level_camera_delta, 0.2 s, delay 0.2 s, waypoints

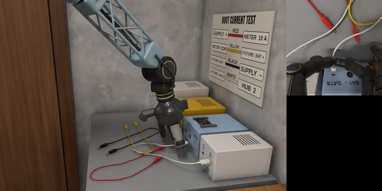R 117 409 790, 25 96 9, -15 -5 99, 0, tips 0 -14 158, 30 94 176, 0 9 161, -30 95 176. Camera 1261, 0 28 96, 100 0 0

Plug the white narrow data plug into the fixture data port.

R510502502501499500500t500507496i500500500m500487492r500500500
